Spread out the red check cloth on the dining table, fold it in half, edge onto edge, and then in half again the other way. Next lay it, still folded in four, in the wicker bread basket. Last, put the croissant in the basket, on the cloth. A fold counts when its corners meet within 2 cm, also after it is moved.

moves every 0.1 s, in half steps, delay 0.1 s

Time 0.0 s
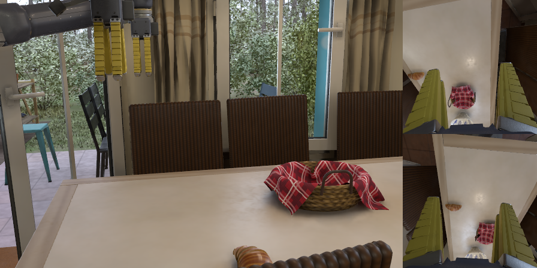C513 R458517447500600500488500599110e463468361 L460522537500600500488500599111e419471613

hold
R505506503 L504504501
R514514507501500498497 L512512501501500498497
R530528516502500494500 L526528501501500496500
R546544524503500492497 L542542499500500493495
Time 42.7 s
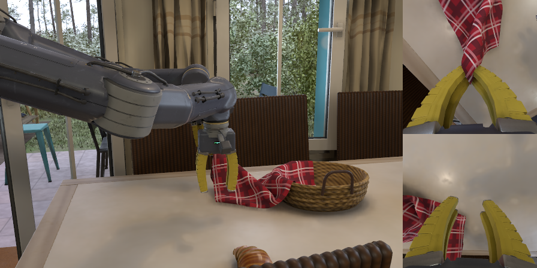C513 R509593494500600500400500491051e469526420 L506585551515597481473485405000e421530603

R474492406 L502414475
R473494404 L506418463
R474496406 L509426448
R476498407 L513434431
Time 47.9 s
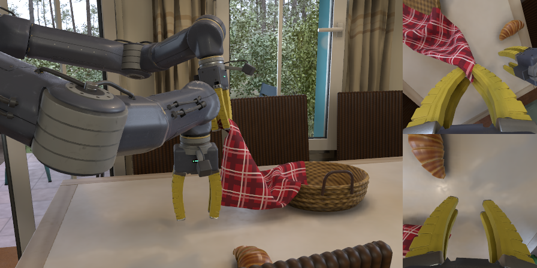C513 R497592451500600500400500491051e463526372 L514554494515597481473485405000e450514570

hold
hold
hold
hold
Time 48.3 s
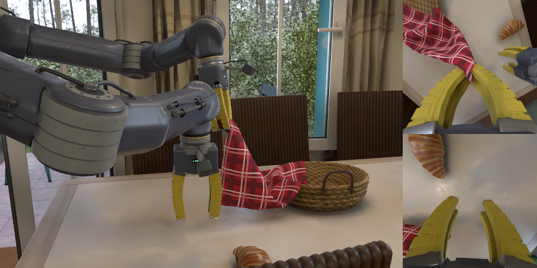C513 R497592451500600500400500491051e463526372 L514554494515597481473485405000e450514570

hold
hold
hold
L501506496
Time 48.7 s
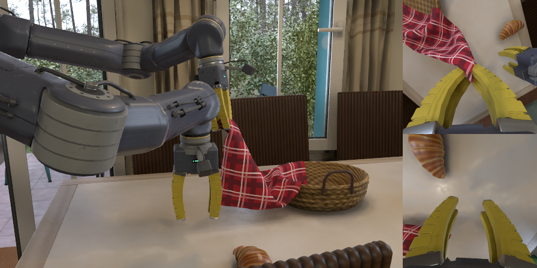C513 R497592451500600500400500491051e463526372 L514554494515597481473485405000e450514570

L498516492
L497530483
L495540482
L494546491
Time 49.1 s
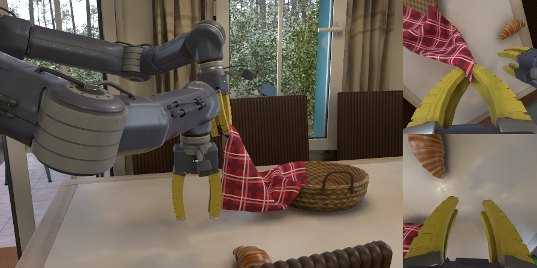C513 R497592451500600500400500491051e463526372 L513558492514597481473485405000e450516569

L494544508e488536504
L495542533
L493536553
L491532574
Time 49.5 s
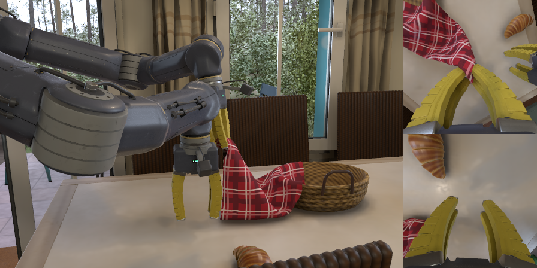C513 R497592451500600500400500491051e463526372 L512568497514597481473485405000e446524572

L490528583
L491526588
R501500503 L493524589
R504500512 L491526588
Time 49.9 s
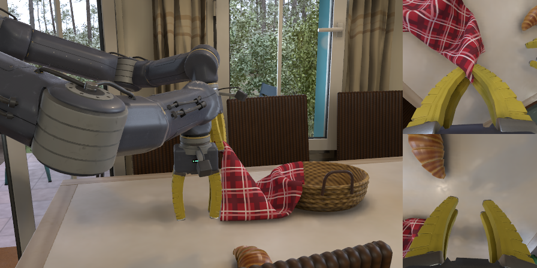C513 R497592451500600500400500491051e463526372 L511573512515597481473485405000e441526581

R508500527 L490532587
R515500549 L489536584e458518544
R524500569 L489540581
R528500584 L490544580
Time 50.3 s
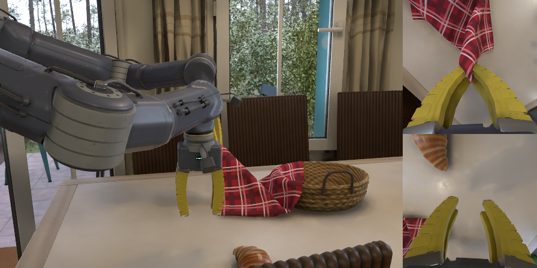C513 R500592458500600500400500491051e465527377 L509580530514597481473485405000e432528592

R527500588 L491544578
R526502590 L491546574
R523504591 L491546567
R522506589 L491548559
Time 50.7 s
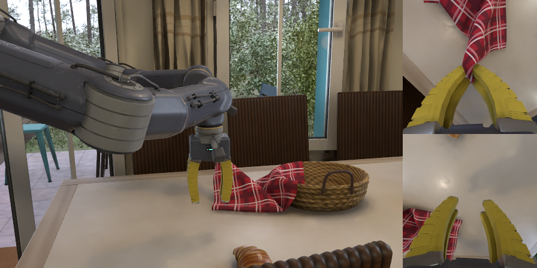C513 R506592479499600500400499491051e469526401 L507590547514597481473485405000e423532600

R519508590 L493548553
R518508587 L494548549
R517506582 L494546544
R514504562 L494534534
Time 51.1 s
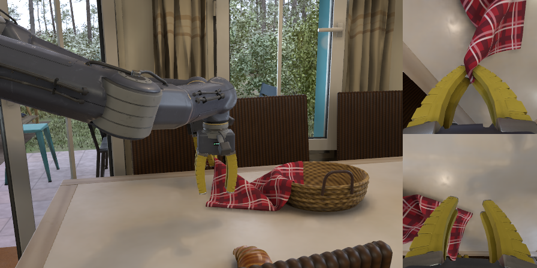C513 R510593495499600500400499491051e470526416 L506599556514597480473485405000e419534602

R508504542 L497522522
R505504518 L498510511
R503502507
hold
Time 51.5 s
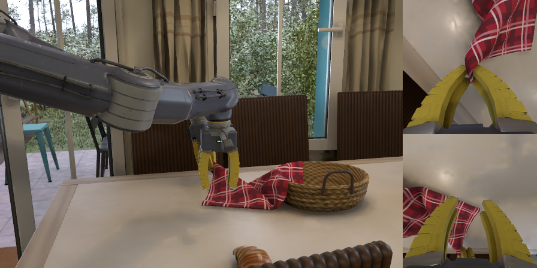C513 R511594502500600500400500491051e468525428 L505603561514597481473485405000e417536603

hold
hold
hold
hold
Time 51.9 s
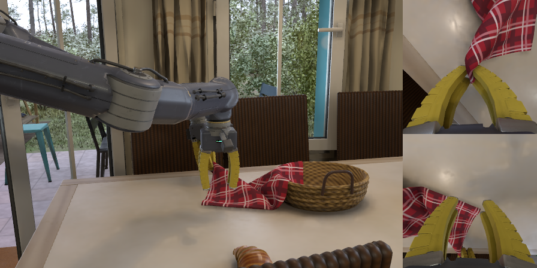C513 R511594502500600500400500491051e468525428 L505603561515597481473485405000e417536603

hold
hold
hold
hold
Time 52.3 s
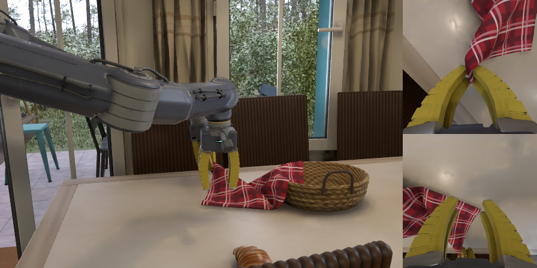C513 R511594502500600500400500491051e468525428 L505603561515597481473485405000e417536603

hold
hold
hold
hold
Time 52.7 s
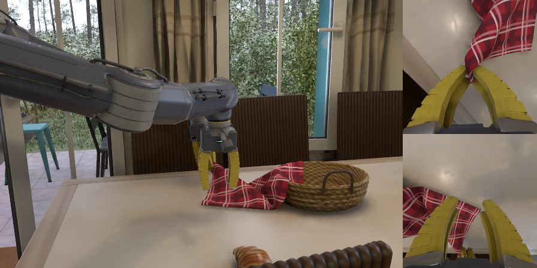C513 R511594502500600500400500491051e468525428 L505603561515597481473485405000e417536603

hold
hold
hold
hold
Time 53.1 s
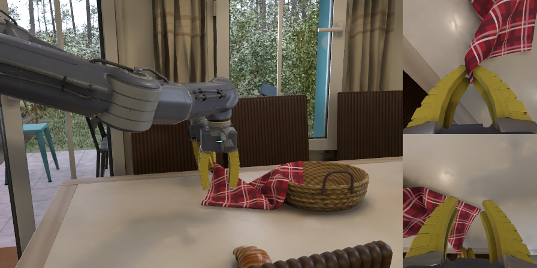C513 R511594502500600500400500491051e468525428 L505603561515597481473485405000e417536603

hold
hold
hold
hold
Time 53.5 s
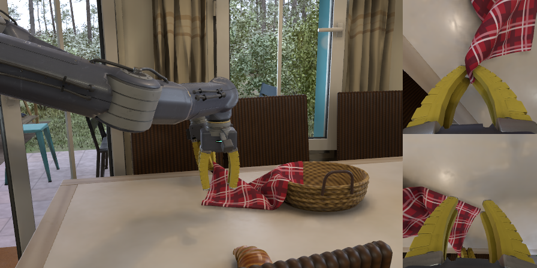C513 R511594502500600500400500491051e468525428 L505603561515597481473485405000e417536603

hold
hold
hold
hold
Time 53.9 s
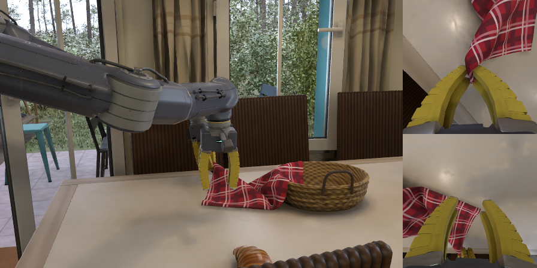C513 R511594502500600500400500491051e468525428 L505603561515597481473485405000e417536603

hold
hold
hold
hold
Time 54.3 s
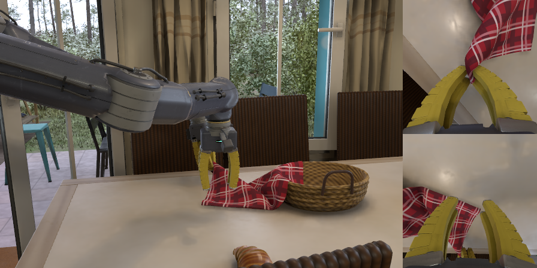C513 R511594502500600500400500491051e468525428 L505603561515597481473485405000e417536603

hold
hold
hold
hold
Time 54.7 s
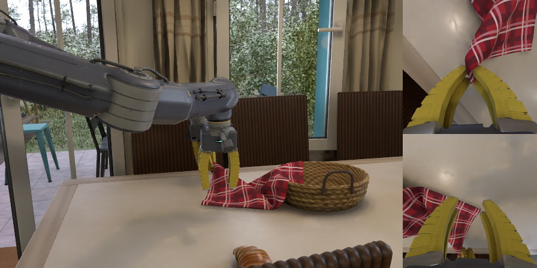C513 R511594502500600500400500491051e468525428 L505603561515597481473485405000e417536603

hold
hold
hold
hold
